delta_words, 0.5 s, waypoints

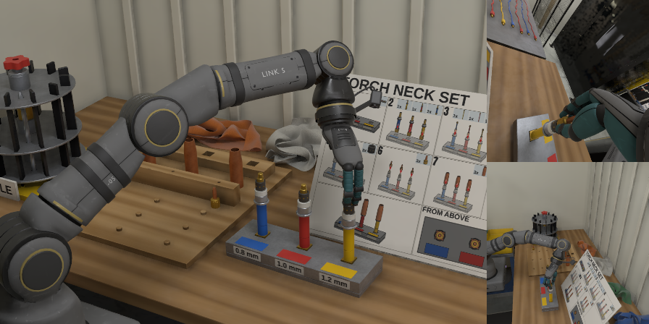R 141 640 1145, 1 100 0, 9 0 -100, 11, tips 12 28 105, 19 50 106, 3 51 105. Base. Camera 792, -2 45 89, 100 5 0

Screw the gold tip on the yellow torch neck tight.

R left 2 ccw 55 open 12t500492500i500507500m500507500 B500500500
